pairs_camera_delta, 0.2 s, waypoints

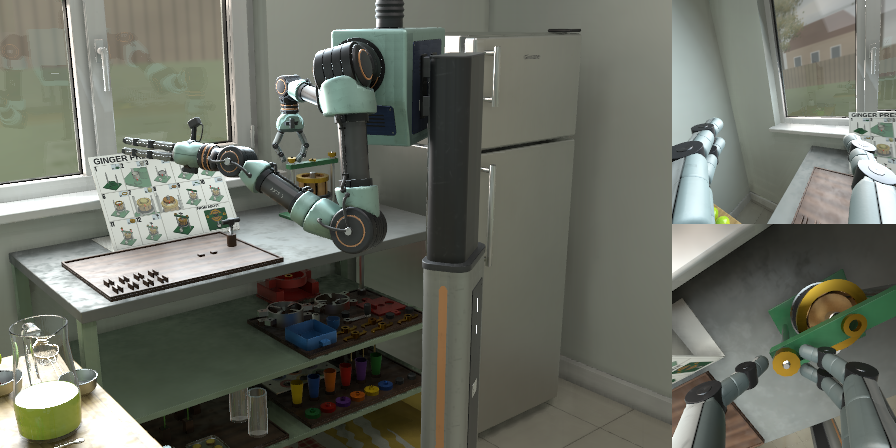R -149 -221 2528, 1 97 25, 98 -6 21, 33, tips 0 -25 145, 12 25 147, -12 25 147. L -429 -177 1754, -91 -18 37, 39 -7 92, 126, tips 0 75 145, 12 -74 147, -12 -74 147. Base. Camera 650, -1 -97 -26

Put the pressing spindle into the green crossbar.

R: position x=-1 y=-26 z=-8 rotation rx=-0.1 ry=-1.0 rz=-0.3 grip=+27 thumb thumb_x=+0 thumb_y=-15 thumb_z=+0 index index_x=+0 index_y=+14 index_z=+0 middle middle_x=+0 middle_y=+14 middle_z=+0 | L: position x=+0 y=+0 z=+0 index index_x=+0 index_y=+0 index_z=+0 middle middle_x=+0 middle_y=+0 middle_z=+0 | base forward=+0 left=+0 turn_left=+0.0
